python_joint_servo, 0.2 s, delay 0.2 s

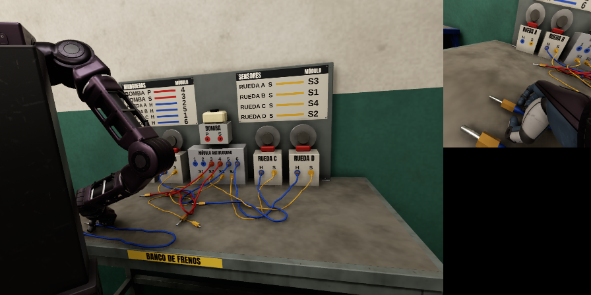R joints -38 28 -36 113 -54 -52 126, 205 -128 -2, 32 33 -89, 73 -69 0, 14, tips 14 21 90, 14 58 91, 5 37 62, -8 34 55, -18 33 50. Torso joints 884. Base. Camera -688 -199 423, 88 -41 -22, -44 -90 -7
arm.servo_j([-0.665, 0.490, -0.631, 1.966, -0.941, -0.902, 2.193])
arm.gripper.move(0.014)
arm.move_thumb(0.014, 0.021, 0.090)
arm.move_index(0.014, 0.058, 0.091)
arm.move_middle(0.005, 0.037, 0.062)
arm.move_ring(-0.008, 0.034, 0.055)
arm.move_little(-0.018, 0.033, 0.050)
torso.move(0.884)
base.move(0.000, 0.000, 0.000)

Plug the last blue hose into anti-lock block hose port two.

arm.servo_j([-0.669, 0.493, -0.629, 1.966, -0.943, -0.900, 2.196])
arm.gripper.move(0.012)
arm.move_thumb(0.014, 0.023, 0.090)
arm.move_index(0.015, 0.055, 0.091)
arm.move_ring(-0.008, 0.034, 0.056)
arm.move_little(-0.017, 0.033, 0.049)
